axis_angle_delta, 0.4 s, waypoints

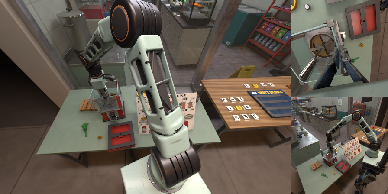R 528 152 275, 0 0 -100, -98 21 0, 2. Base. Camera -8 104 823, 60 -26 -75, -40 -92 0

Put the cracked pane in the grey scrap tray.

position: -0.1 -0.1 15.9; gripper: 0.0
base: 0.0 0.0 0.0
